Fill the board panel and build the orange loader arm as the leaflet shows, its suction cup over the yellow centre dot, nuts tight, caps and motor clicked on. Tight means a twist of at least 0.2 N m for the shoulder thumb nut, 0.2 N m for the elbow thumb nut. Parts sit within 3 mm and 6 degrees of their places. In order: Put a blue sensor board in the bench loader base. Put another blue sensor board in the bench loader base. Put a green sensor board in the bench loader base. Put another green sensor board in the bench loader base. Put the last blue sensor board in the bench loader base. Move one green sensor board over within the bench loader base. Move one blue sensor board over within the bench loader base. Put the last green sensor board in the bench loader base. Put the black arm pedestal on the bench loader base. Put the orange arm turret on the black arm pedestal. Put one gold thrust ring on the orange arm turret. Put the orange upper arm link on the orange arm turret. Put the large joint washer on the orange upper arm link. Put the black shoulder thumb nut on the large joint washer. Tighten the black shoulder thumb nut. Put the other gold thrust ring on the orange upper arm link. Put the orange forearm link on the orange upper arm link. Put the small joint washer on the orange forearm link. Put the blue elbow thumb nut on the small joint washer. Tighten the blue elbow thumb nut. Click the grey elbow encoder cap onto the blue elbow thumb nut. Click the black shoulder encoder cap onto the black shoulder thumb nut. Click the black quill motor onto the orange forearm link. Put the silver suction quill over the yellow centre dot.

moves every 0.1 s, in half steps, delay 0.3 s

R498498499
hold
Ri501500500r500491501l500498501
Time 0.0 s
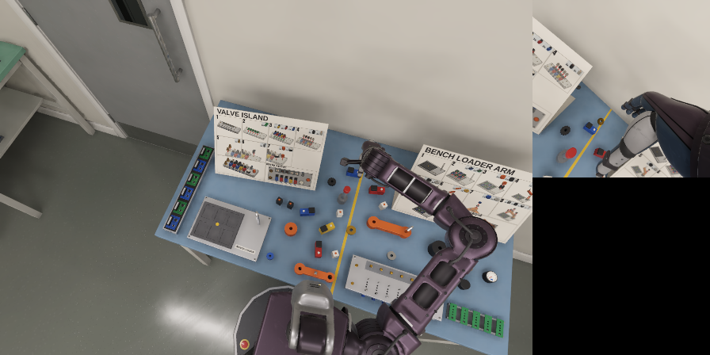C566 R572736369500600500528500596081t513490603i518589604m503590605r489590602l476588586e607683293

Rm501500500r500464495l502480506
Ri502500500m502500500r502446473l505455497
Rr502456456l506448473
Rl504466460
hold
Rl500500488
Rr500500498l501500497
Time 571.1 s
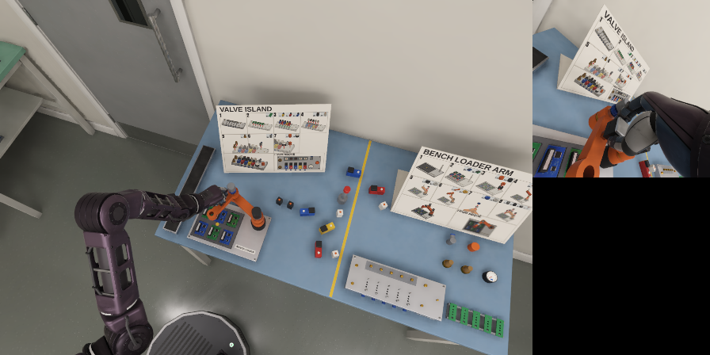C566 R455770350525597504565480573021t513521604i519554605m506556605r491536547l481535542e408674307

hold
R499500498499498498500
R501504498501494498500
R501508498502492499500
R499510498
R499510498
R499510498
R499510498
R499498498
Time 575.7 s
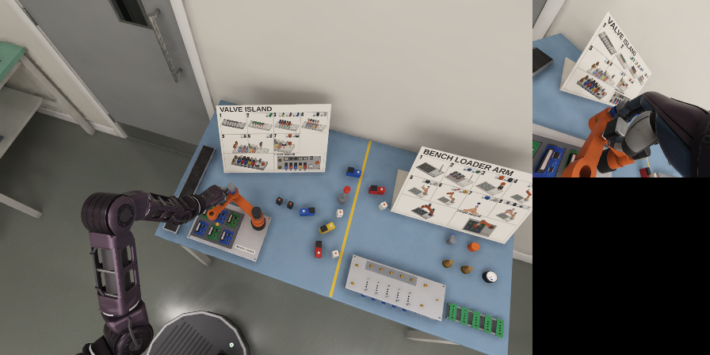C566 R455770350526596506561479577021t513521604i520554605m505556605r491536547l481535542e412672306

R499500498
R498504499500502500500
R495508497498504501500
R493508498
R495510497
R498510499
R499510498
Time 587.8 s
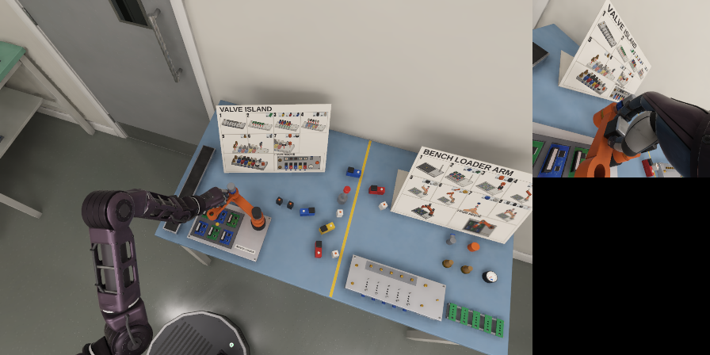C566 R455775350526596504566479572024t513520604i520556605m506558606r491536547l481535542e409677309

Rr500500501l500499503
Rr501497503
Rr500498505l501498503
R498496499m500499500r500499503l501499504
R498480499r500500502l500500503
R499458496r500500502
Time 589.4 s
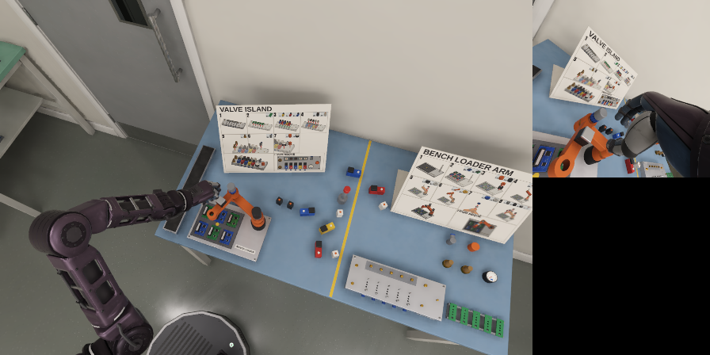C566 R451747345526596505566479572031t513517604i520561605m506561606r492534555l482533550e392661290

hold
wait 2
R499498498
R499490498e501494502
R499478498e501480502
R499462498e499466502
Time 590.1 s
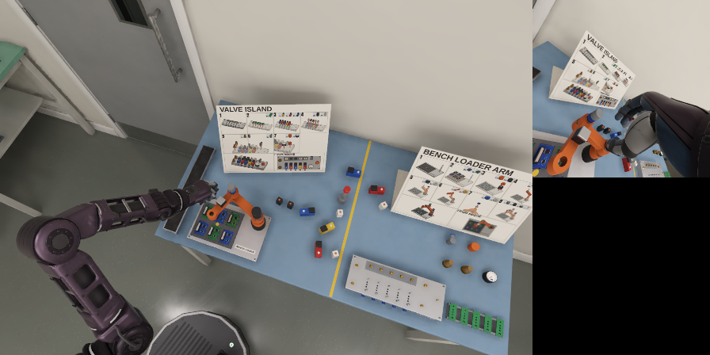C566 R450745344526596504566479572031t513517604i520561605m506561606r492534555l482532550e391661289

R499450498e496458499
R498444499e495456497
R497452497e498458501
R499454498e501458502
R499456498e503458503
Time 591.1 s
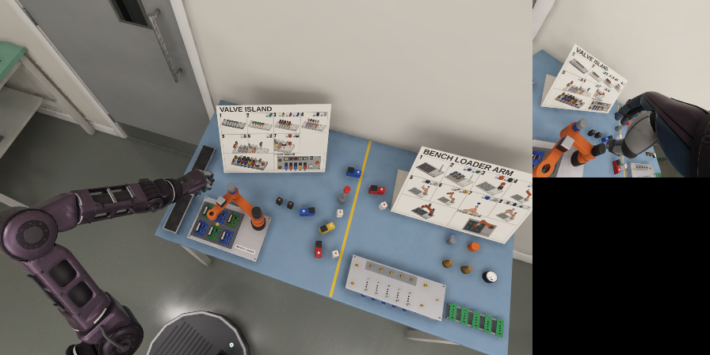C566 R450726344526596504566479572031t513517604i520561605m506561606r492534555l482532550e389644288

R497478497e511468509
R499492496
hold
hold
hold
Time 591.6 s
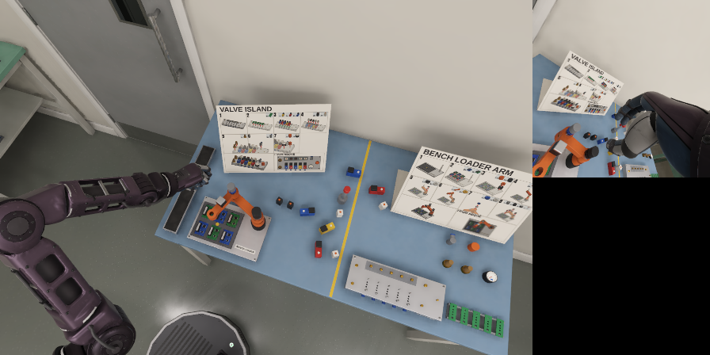C566 R450717344526596504566479572031t513517604i520561605m506561606r492534555l482532550e391633289

hold
hold
R501498498500502500500
R505496496501504502500
R511494495502508501500
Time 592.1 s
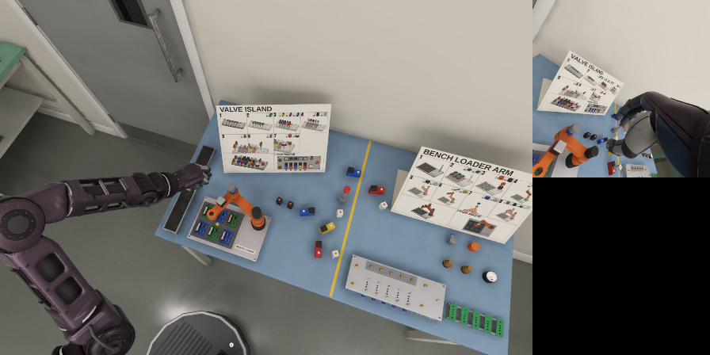C566 R450717344526596504566479572031t513517604i520561605m506561606r492534555l482532550e391633289

R515494493504514501500
R518492490504518499500
R522486491506520500500
R524482491508524500500
R528478487512528498500
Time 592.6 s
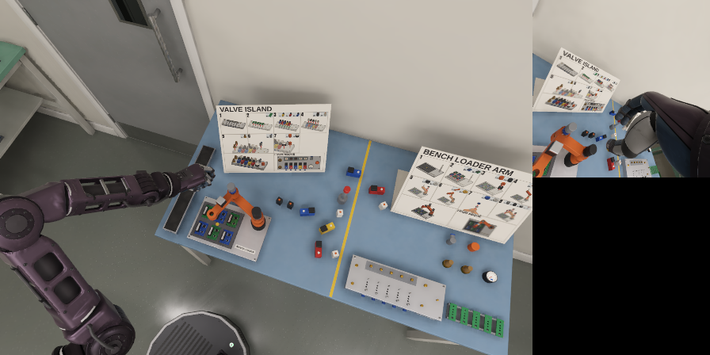C566 R453716343526597504572478566031t513517604i520561605m506561606r492534555l482532550e389634290

R528474487514530498500e458542519
R526468488516532497500e460544519
R526460488519536494500e453552518
R521452487523538493500e451560519
R515446489529538491500
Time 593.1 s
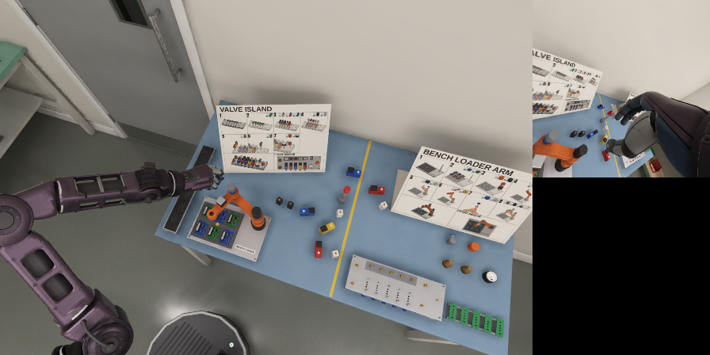C566 R460710341528596508586472543031t513517604i520561605m506561606r492534555l482532550e378644294

R505440494533536490500
R495434497536536489500
R483430499540536488500e453590510
R469430501545534484500
R453432504549530483500
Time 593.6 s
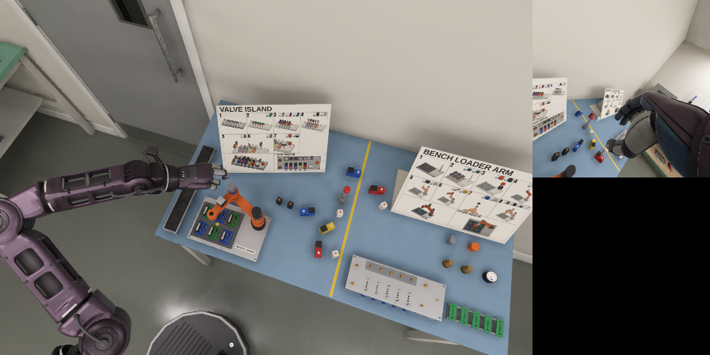C566 R464696339539590521591460504031t513517604i520561605m506561606r492534555l482532550e365662298

R438436508553528482500
R419442510555524483500e470616490
R403454511559518482500e476624482
R386470510559512482500e487628477
R371490508562506483500e495634468
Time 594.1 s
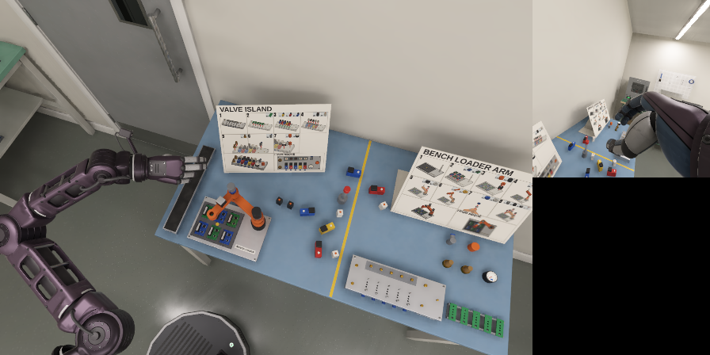C566 R451678342559568544581456461031t513517604i520561605m506561606r492534555l482532550e355688297

R358512508559498486500e502632458
R346536509550482491500e511628448
R328562519529454498500e519622440
R318578533496426501500e523606439
R316576535469408493500e522578447
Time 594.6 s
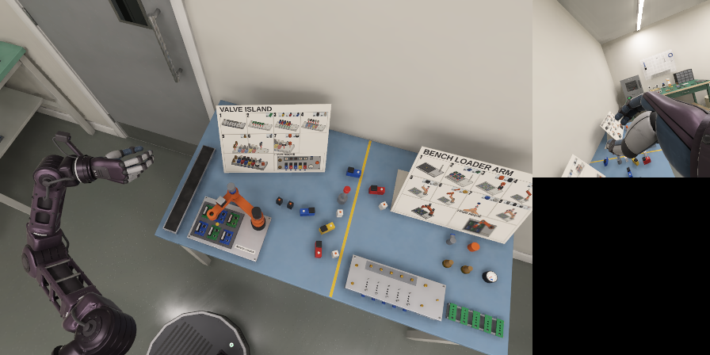C566 R417676346565530570576472441031t513517604i520561605m506561606r492534555l482532550e353722287

R316562527456398478500e520558456
R312548509455392461500e519544465
R309532485464390442500e520536477
R309518462476392422500e527534492
R317506443496398403500e535528512
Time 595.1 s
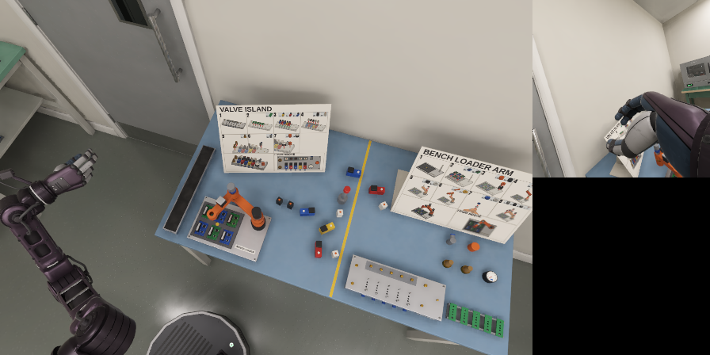C566 R367695353505546589589457518031t513517604i520561605m506561606r492534555l482532550e359742275

R330494430516406388500e543518537
R341486425540414377500e552504568
R350486425554418383500e558482593
R365498426552420405500e554462601
R387512430537424430500e546450595
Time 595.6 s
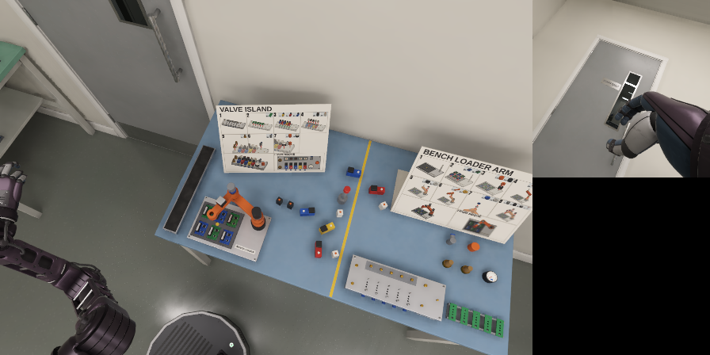C566 R321698339482557580490418556031t513517604i520561605m506561606r492534555l482532550e368748280

R409524434522430447500e538442585
R431532437506436456500e533438576
R453540443495444462500e532436565
R473548452488450462500e535436560
R490552461485458463500e535438552
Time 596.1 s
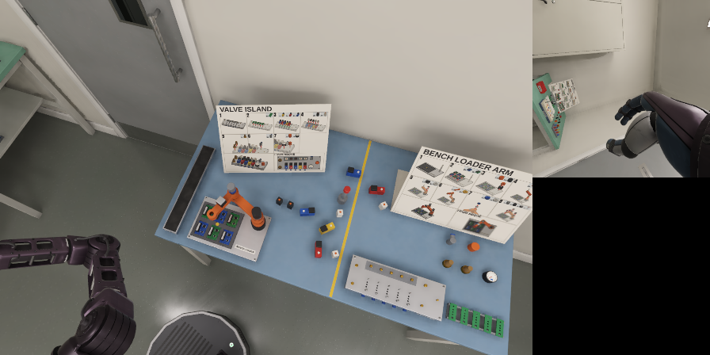C566 R294702323465548581425434507031t513517604i520561605m506561606r492534555l482532550e377739298

R507554469481464464500e535442546
R520552475477472465500e538444541
R531550484475478466500e538444536
R537546491473482466500e539446532
R544542493472486469500e537450526
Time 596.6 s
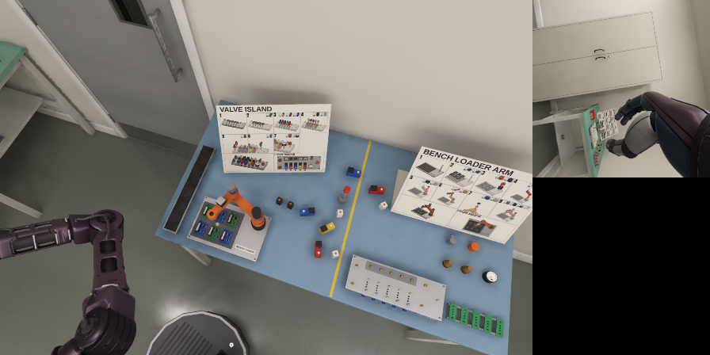C566 R291720311461573556408464482031t513517604i520561605m506561606r492534555l482532550e387722313

R546536494473490473500e538458522
R547530496473494475500e535460519
R548526498472498477500e534466515
R546520499473502479500e533468513
R543516497475502480500e528468510
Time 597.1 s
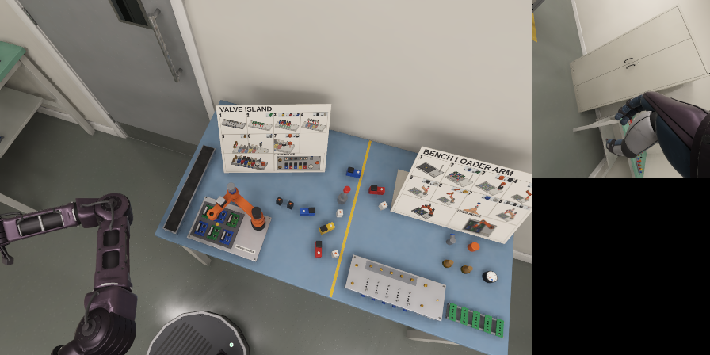C566 R301731310476591535404483478031t513517604i520561605m506561606r492534555l482532550e394712319

R539512497476502484500e528474508
R533510498478504488500e527480506
R529508498482504489500e525484505
R526504496484504490500e518488503
R520502498488504493500e513488502
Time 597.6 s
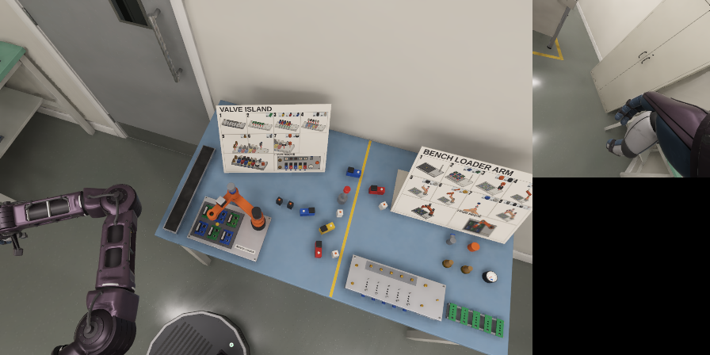C566 R313737309493599513402495482031t513517604i520561605m506561606r492534555l482532550e402704322

R516500497490504495500
R511500497493502496500
hold
R501500498
hold
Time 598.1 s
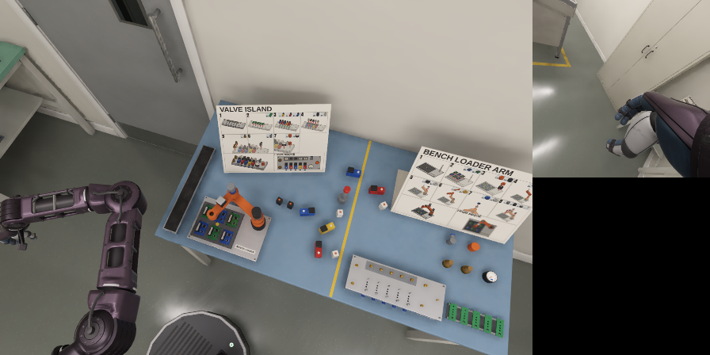C566 R319738309500600501401500486031t513517604i520561605m506561606r492534555l482532550e407701323

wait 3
R501500496
hold
hold
R501500496498502499500t500499500i500502500m500502500
R497502489494506495500t500496500i500505500m500505500
R492504481491510492500
R487506471486516488500
R483508463480520483500
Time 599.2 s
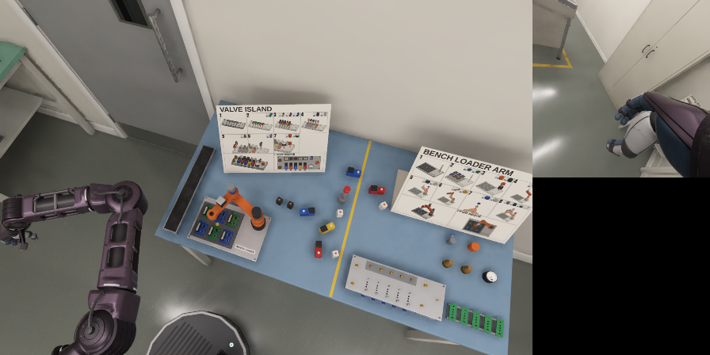C566 R319738308500600500401500486032t513517604i520561605m506561606r492534555l482532550e407701323

R481510458476522482500
R481510458476524482500
R481510458474524483500
R481512460474524485500
R483514459473524485500e475506493
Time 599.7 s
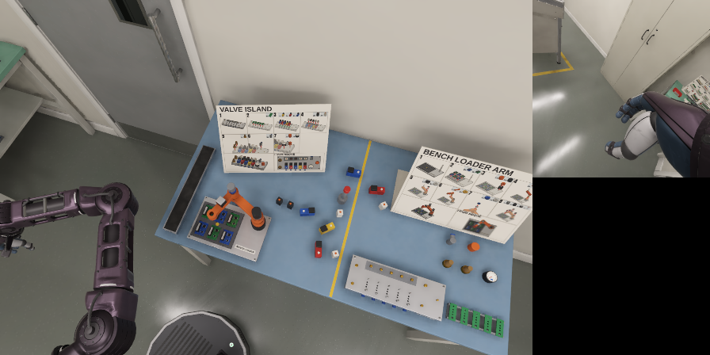C566 R316740300512598482401512501040t513513604i520565605m506566606r492534555l482532550e398702322

R483516459473524485500
R483518459473522487500
R486522460474522489500
R487522464477520492500
R489522472481516493500
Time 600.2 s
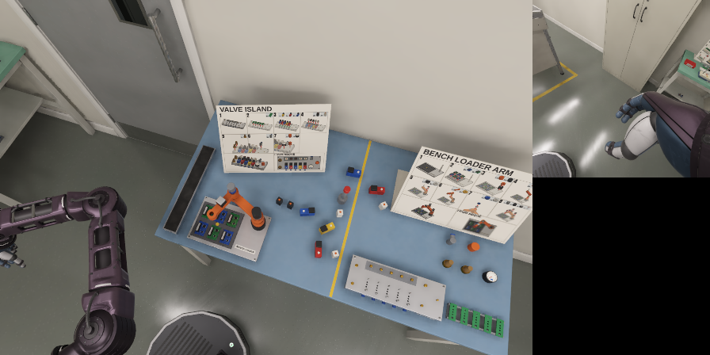C566 R311744289519588456406529517040t513513604i520566605m506566606r492534555l482532550e390705319

R494520479488510495500
R495520485493506498500
R498512492498504499500
R501504496
hold
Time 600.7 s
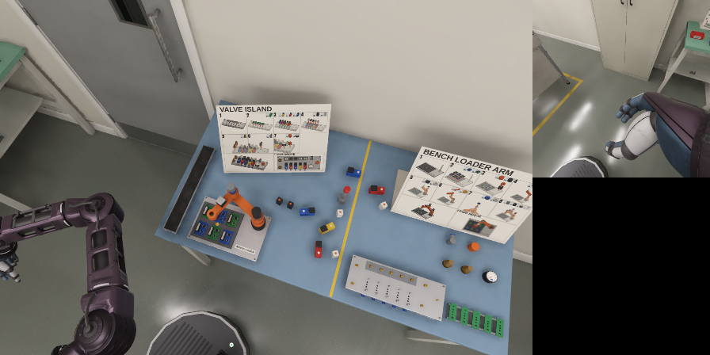C566 R308749282517578440411538524040t513513604i520566605m506566606r492534555l482532550e388710318

hold
hold
B500499498
B501495494
B503489488
B504482480
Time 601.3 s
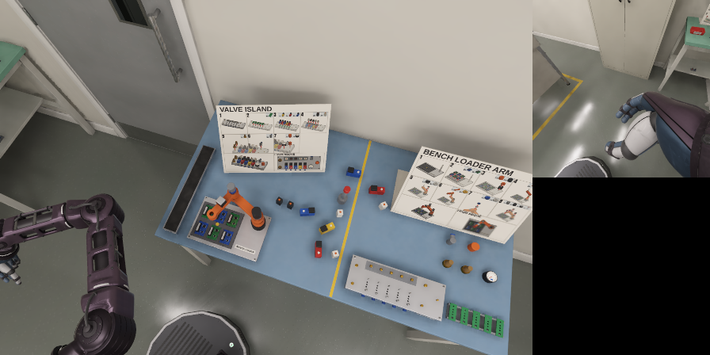C566 R308750282516577439411539525040t513513604i520566605m506566606r492534555l482532550e388710318

B505476474
B506471468
B507466462
B507460455
B508456450
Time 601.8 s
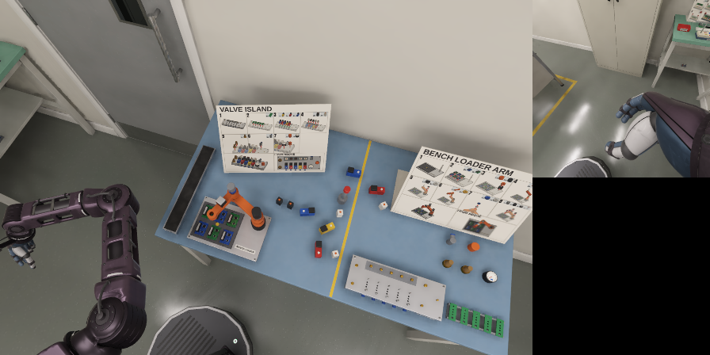C566 R320750298511577438414539532040t513513604i520566605m506566606r492534555l482532550e402710328

B509451445
B509448441
B509444437
B510440433
B510439431
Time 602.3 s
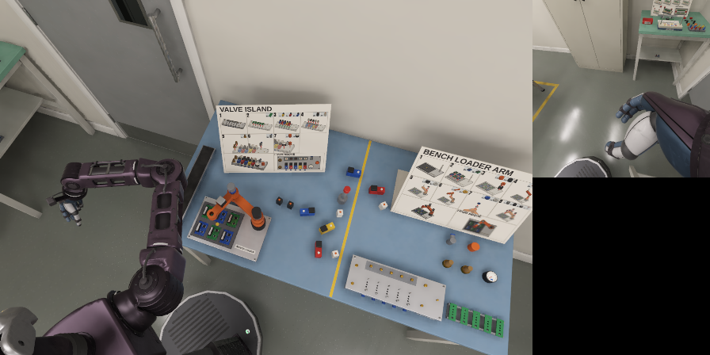C566 R352750335499577437422539548040t513513604i520566605m506566606r492534555l482532550e438710348

B510437429
B511435427
B511434426
B510434426
B510434426
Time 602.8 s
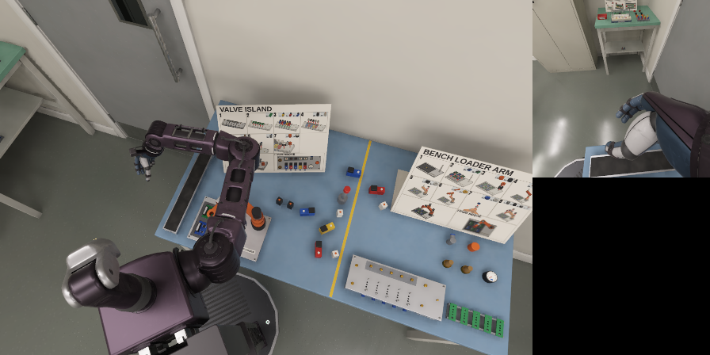C566 R406750372483577439437539567040t513513604i520566605m506566606r492534555l482532550e493710362

B511435427
B511437430
B510439432
B509442435
B509445437
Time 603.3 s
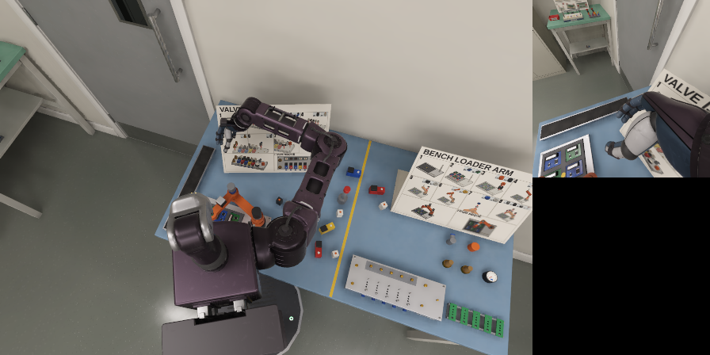C566 R471750396467577446458539582040t513513604i520566605m506566606r492534555l482532550e552710362

B509448441
B509452446
B508457452
B507461456
B506467463
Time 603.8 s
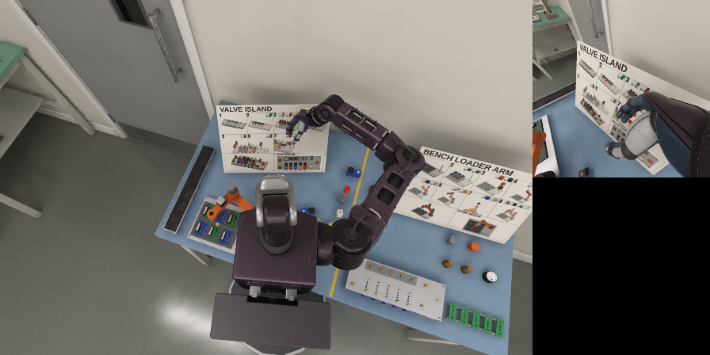C566 R523750400456577454476539589040t513513604i520566605m506566606r492534555l482532550e591710352

B506472468
B505478475
B504484482
B502490488
B501495494
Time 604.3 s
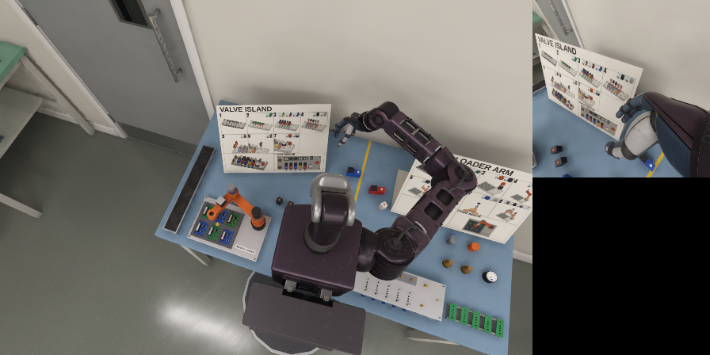C566 R561750397450577462490539592040t513513604i520566605m506566606r492534555l482532550e625710337

hold
hold
hold
hold
hold
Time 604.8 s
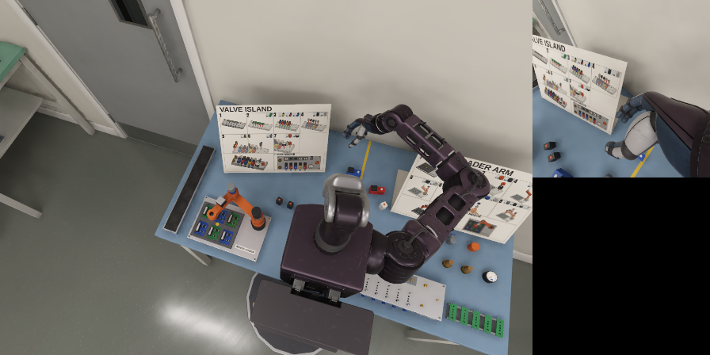C566 R566750396449577463492539592040t513513604i520566605m506566606r492534555l482532550e629710335

hold
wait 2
R498506499e500508500
R498520499e500522500
R498536499e500536500
R498548499e499546498
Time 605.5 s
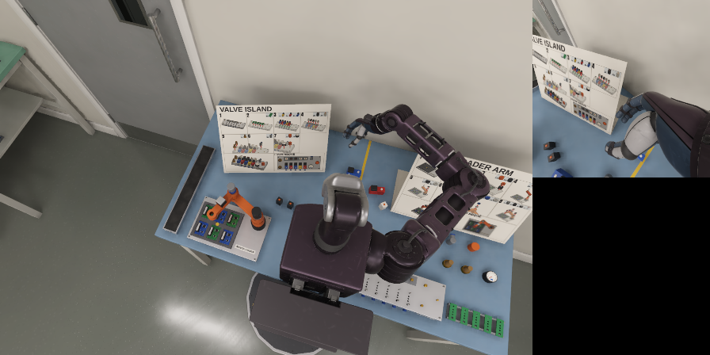C566 R567750396449577463492539592040t513513604i520566605m506566606r492534555l482532550e629711335

R498550499e499546498
R498544499e500542500
R498542499e500542500
R498540499e502542499
R498542499e500544500
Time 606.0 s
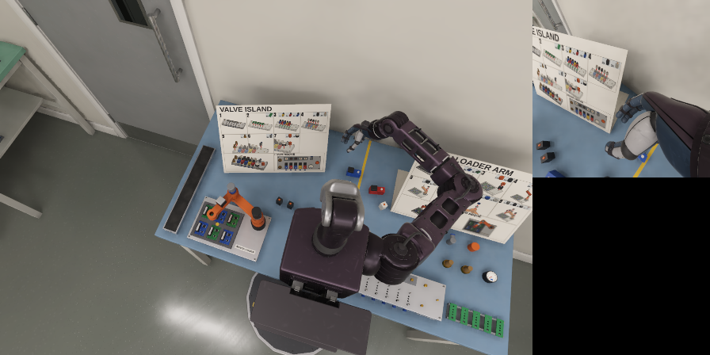C566 R567760396449577463492539592040t513513604i520566605m506566606r492534555l482532550e629719335

R498540499e500542500
R498538499e500538500
R498532499e502534499
R498520499e502528501
hold
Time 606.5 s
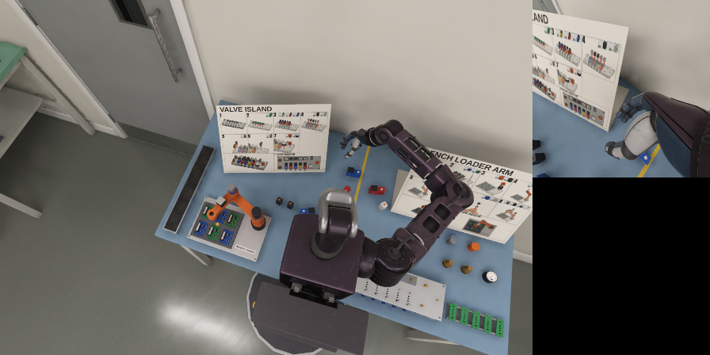C566 R567772396449577463492539592040t513513604i520566605m506566606r492534555l482532550e629732335

hold
hold
hold
hold
R495502518497504505500
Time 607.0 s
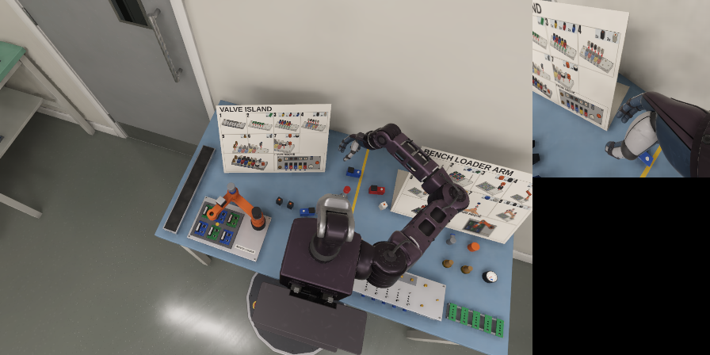C566 R567775396449577463492539592040t513513604i520566605m506566606r492534555l482532550e629735335

R493506538493510511500
R489510560488516516500
R486514571486520517500
R487518569486520517500
R490522557490516516500
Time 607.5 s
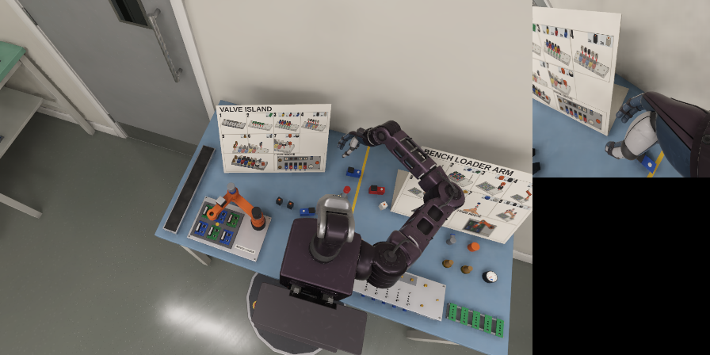C566 R565776403441572462495543590040t513513604i520566605m506566606r492534555l482532550e625737339

R492522536495512510500
R495520518497506505500
R497512505
hold
hold
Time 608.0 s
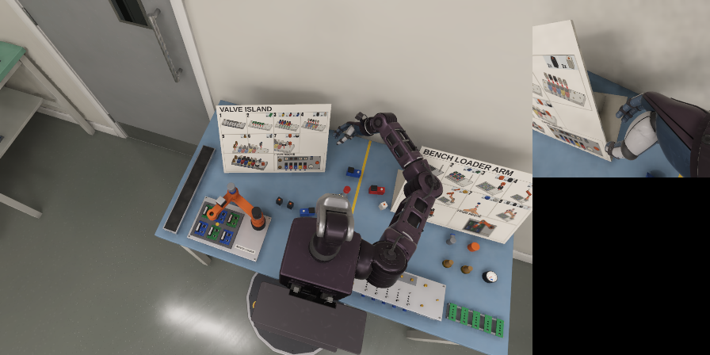C566 R563781416430562464500550587040t513513604i520566605m506566606r492534555l482532550e615741346

R498500499
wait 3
R483510493
R469520487
R461528483
R461528483
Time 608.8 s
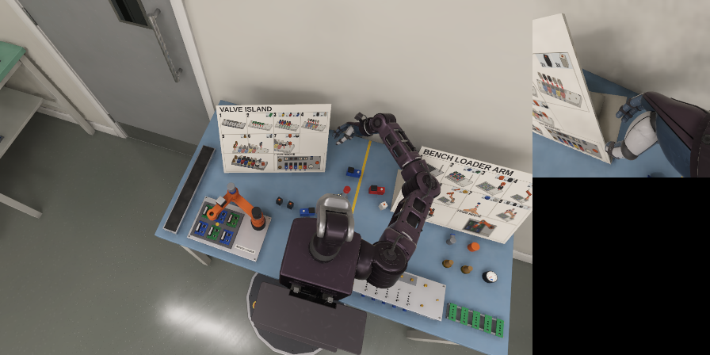C566 R563782416430561464500550587040t513513604i520566605m506566606r492534555l482532550e614742346

R459528483
R459528483
R466524485
R473518487e496504499
hold
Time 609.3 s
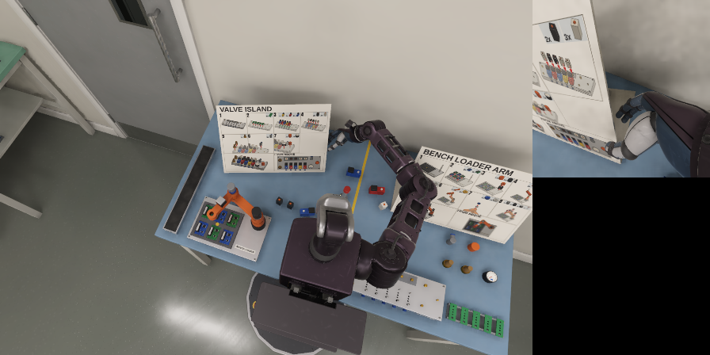C566 R554789412430561464500550587040t513513604i520566605m506566606r492534555l482532550e613747345

hold
R498500499500502500500
hold
hold
hold
